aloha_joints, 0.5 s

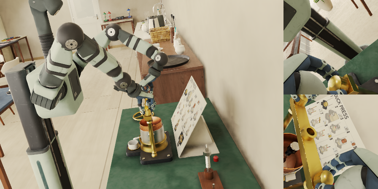R joints 147 21 26 128 13 8 -32, 452 -99 261, 0 1 -100, 84 54 0, 21, tips 14 23 104, 20 55 105, 6 56 105, -9 36 47. L joints 126 0 13 78 -29 -82 -128, 454 99 259, 0 0 -100, 98 22 0, 22, tips 14 -21 104, 20 -55 106, 6 -55 104, -8 -35 47. Torso joints 728. Base. Camera 516 -1233 759, -6 94 -34, 99 1 -15
[2.202, -0.003, 0.232, 1.356, -0.509, -1.440, -2.237, 0.27, 0.014, -0.021, 0.104, 0.020, -0.055, 0.106, 0.006, -0.055, 0.104, -0.008, -0.035, 0.047, 2.560, 0.366, 0.449, 2.238, 0.225, 0.148, -0.559, 0.26, 0.014, 0.023, 0.104, 0.020, 0.055, 0.105, 0.006, 0.056, 0.105, -0.009, 0.036, 0.047, 0.728, 0.000, 0.000, 0.000]

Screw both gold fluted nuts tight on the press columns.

[2.211, -0.251, 0.044, 1.283, -0.743, -1.545, -2.569, 0.08, 0.016, -0.042, 0.098, 0.018, -0.042, 0.101, 0.005, -0.047, 0.102, -0.008, -0.036, 0.047, 2.528, 0.010, 0.727, 2.199, 0.876, 0.065, 0.690, 0.07, 0.013, 0.041, 0.098, 0.019, 0.044, 0.101, 0.005, 0.045, 0.101, -0.009, 0.036, 0.047, 0.727, 0.000, 0.000, 0.000]
